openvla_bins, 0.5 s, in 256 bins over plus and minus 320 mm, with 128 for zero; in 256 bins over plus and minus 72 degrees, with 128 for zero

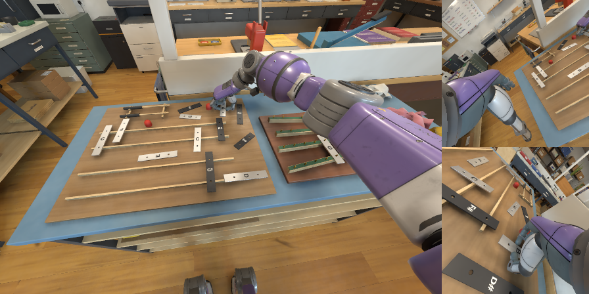R 9 -159 638, 0 48 87, -100 -5 3, 10, tips 17 29 107, 18 63 108, 7 44 67, -10 41 59. L -475 1 189, 0 62 79, 14 78 -61, 96, tips 15 12 123, 21 -106 124, 4 -106 125, -13 -107 122. Base. Head -8 52. Camera 412, 0 -62 -79

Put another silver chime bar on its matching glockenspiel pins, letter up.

128 123 122 128 128 128 0 128 128 128 128 128 128 128 128 126 128 129 127 128 128 128 128 128 128 255 128 128 128 128 128 128 128 128 128 128 128 128 128 128 128 128 128
